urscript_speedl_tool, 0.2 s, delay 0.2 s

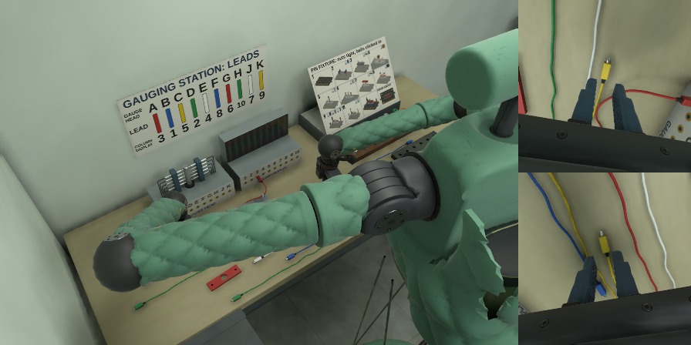R 190 1262 1131, 0 100 0, 34 0 -94, 22. L -325 1259 893, 0 100 0, -52 0 85, 22. Base. Camera 1332, -4 72 70, 100 5 0

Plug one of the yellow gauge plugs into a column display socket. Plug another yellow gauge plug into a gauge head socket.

speedl(in_tool([0.004, 0.003, 0.105, 0.00, 0.00, 0.04]), a=5) # right
rq_move(204) # right
speedl(in_tool([-0.002, 0.000, 0.102, 0.00, 0.00, -0.03]), a=5) # left
rq_move(204) # left
set_base([0.000, 0.000, 0.00])
